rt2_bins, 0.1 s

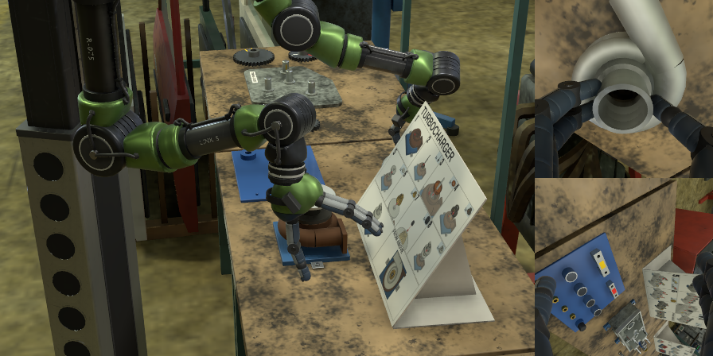R 484 -292 221, 65 -9 -76, 76 15 63, 126, tips 0 -75 146, 12 74 147, -12 74 147. L 548 382 67, 0 0 -100, -85 52 0, 41, tips 0 30 145, 12 -28 147, -12 -28 147. Base. Camera 676 -1517 1028, -22 85 -48, 97 23 -2

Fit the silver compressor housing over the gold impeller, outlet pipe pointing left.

0 128 128 128 128 128 128 0 128 128 128 128 128 128 128 128 128 125 128 136 128 128 122 202 128 128 128 128 128 128 128 128 128 128 128 128
